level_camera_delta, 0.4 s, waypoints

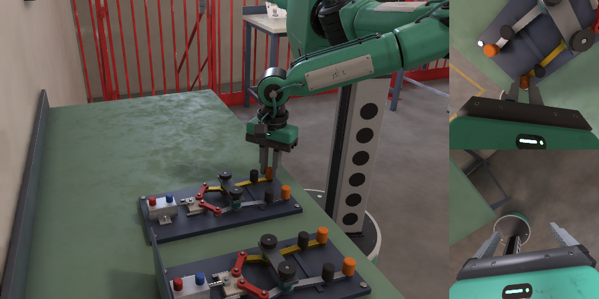R -87 253 1712, 1 100 0, 3 0 100, 110. L 106 493 825, 0 100 0, -85 0 53, 19. Base. Camera 1397, 0 47 88, 100 0 0

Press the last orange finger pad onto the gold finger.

R501500500500500500500 L500496499500500500481 B500500500
